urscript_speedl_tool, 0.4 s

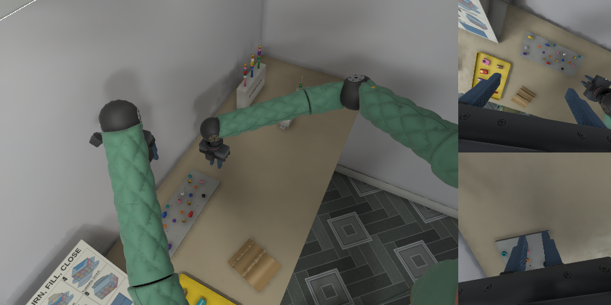R -77 1036 726, 0 100 0, 88 0 -47, 25. L -247 702 465, 0 100 0, 33 0 94, 110. Base. Camera 1123, -2 80 60, 100 2 0

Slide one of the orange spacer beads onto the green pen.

speedl(in_tool([-0.192, -0.094, 0.062, 0.00, 0.00, 0.00]), a=5) # right
rq_move(197) # right
speedl(in_tool([0.000, 0.000, 0.000, 0.00, 0.00, 0.00]), a=5) # left
rq_move(0) # left
set_base([0.000, 0.000, 0.000])
